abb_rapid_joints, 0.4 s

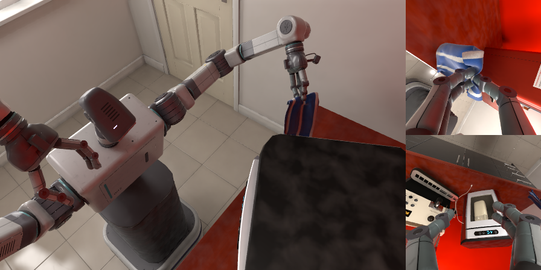R joints 167 46 -63 107 135 -115 -25, 339 -160 1362, 47 17 -87, -34 94 0, 69, tips 0 -44 146, 12 43 146, -12 43 147. L joints 145 102 -92 90 -60 90 -43, 498 535 1135, 58 -50 -65, 49 -42 76, 0, tips 0 8 146, 12 -5 146, -12 -5 146. Torso joints 127. Camera 763 -191 1868, -46 42 -78, 75 65 -9
T_ROB_R: MoveAbsJ [167.0,45.5,-63.2,107.4,135.0,-115.2,-24.5], vmax, fine, tool0;
T_ROB_R: g_MoveTo 69.2;
T_ROB_R: Set_thumb [0.0,-43.7,145.6];
T_ROB_R: Set_index [11.5,42.7,146.3];
T_ROB_R: Set_middle [-11.5,42.6,146.6];
T_ROB_L: MoveAbsJ [144.7,101.7,-92.1,89.7,-60.1,90.4,-42.7], vmax, fine, tool0;
T_ROB_L: g_MoveTo 0.0;
T_ROB_L: Set_thumb [0.0,8.0,145.6];
T_ROB_L: Set_index [11.5,-4.5,146.4];
T_ROB_L: Set_middle [-11.5,-4.9,146.5];
Set_torso [126.8];

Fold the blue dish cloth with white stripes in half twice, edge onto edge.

T_ROB_R: MoveAbsJ [166.9,45.5,-63.3,107.5,135.0,-115.1,-24.5], vmax, fine, tool0;
T_ROB_R: g_MoveTo 69.5;
T_ROB_R: Set_thumb [0.0,-43.9,145.6];
T_ROB_R: Set_index [11.5,42.6,146.3];
T_ROB_R: Set_middle [-11.5,42.9,146.6];
T_ROB_L: MoveAbsJ [148.6,113.6,-84.9,111.7,-74.4,88.3,-14.5], vmax, fine, tool0;
T_ROB_L: Set_thumb [0.0,-17.9,130.4];
T_ROB_L: Set_index [11.5,14.8,136.5];
T_ROB_L: Set_middle [-11.5,14.7,136.1];
